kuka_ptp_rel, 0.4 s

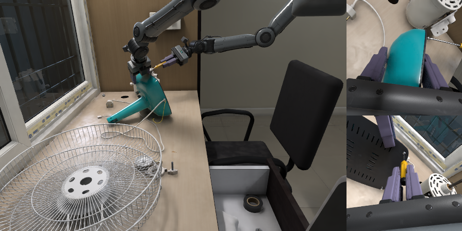R joints 31 -14 -14 54 -35 -20 135, 654 172 208, 52 79 -32, 75 -25 61, 12. L joints 78 43 -111 55 -23 28 -85, 692 325 166, 42 -49 -76, -48 -83 28, 61. Torso joints 487. Base. Camera -49 1216 461, 49 -78 -40, -85 -52 -3

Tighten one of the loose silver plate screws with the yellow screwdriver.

R: PTP_REL {A1 -0.12, A2 5.12, A3 -8.07, A4 4.36, A5 1.26, A6 2.67, A7 -11.80}
R: GRIP(0.0)
L: PTP_REL {A1 0.00, A2 0.00, A3 0.04, A4 0.14, A5 0.01, A6 -0.11, A7 0.07}
L: GRIP(23.9)
